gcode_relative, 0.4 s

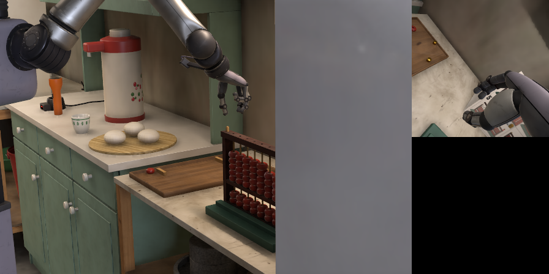R 353 -528 251, -1 -1 -100, 94 -35 0, 33, tips 12 17 104, 20 62 106, 5 62 105, -8 34 56. Base. Camera -1053 -1510 628, 77 59 -25, 60 -80 -3

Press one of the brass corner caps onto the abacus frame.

G91 G1 X57.6 Y32.4 Z-38.7 A0.0 B-0.4 C1.6 S32.9
